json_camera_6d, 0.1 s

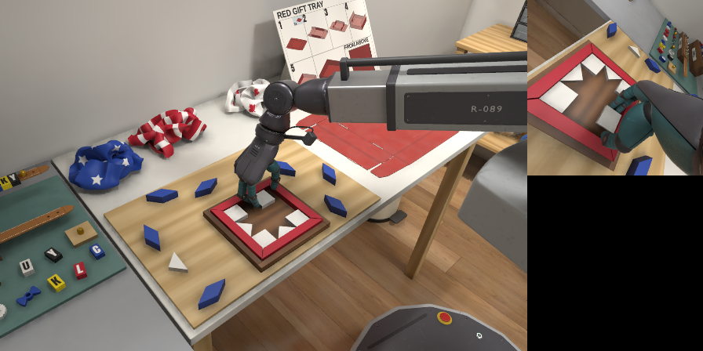R -1 40 968, 16 64 75, -75 58 -33, 47, tips 15 16 122, 24 78 123, 6 78 123, -8 29 70, -18 31 63. Base. Camera 1492, 4 -77 -64
{"arm": {"position": [-0.001, 0.040, 0.968], "rotation": [0.646, 0.507, -0.571, -0.746, 0.576, -0.333], "gripper": 0.047, "thumb": [0.015, 0.016, 0.122], "index": [0.024, 0.078, 0.123], "middle": [0.006, 0.078, 0.123], "ring": [-0.008, 0.029, 0.070], "little": [-0.018, 0.031, 0.063]}, "base": [0.000, 0.000, 0.000]}

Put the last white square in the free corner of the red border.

{"arm": {"position": [0.007, 0.035, 0.975], "rotation": [0.646, 0.506, -0.571, -0.746, 0.576, -0.333], "gripper": 0.046, "thumb": [0.015, 0.017, 0.122], "index": [0.024, 0.077, 0.123], "middle": [0.006, 0.077, 0.123], "ring": [-0.008, 0.031, 0.075], "little": [-0.017, 0.031, 0.067]}, "base": [0.000, 0.000, 0.000]}
